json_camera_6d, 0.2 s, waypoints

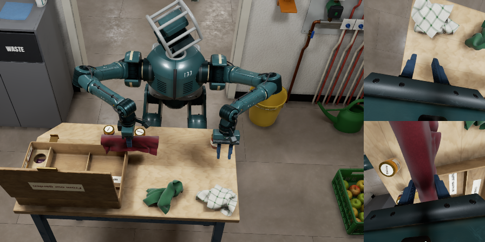R -227 84 1818, -3 66 75, -2 75 -66, 42. L 182 151 1791, -5 87 48, -100 -5 -1, 36. Base. Camera 1586, 3 -66 -75
{"right": {"position": [-0.227, 0.084, 1.818], "rotation": [0.999, 0.036, 0.006, -0.023, 0.750, -0.661], "gripper": 0.042}, "left": {"position": [0.182, 0.151, 1.791], "rotation": [-0.016, 0.482, -0.876, -0.999, -0.047, -0.008], "gripper": 0.036}, "base": [0.000, 0.000, 0.000]}

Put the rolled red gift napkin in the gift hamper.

{"right": {"position": [-0.263, 0.083, 1.815], "rotation": [0.999, 0.039, 0.008, -0.024, 0.750, -0.661], "gripper": 0.036}, "left": {"position": [0.182, 0.150, 1.791], "rotation": [-0.016, 0.482, -0.876, -0.999, -0.047, -0.008], "gripper": 0.036}, "base": [0.000, 0.000, 0.000]}
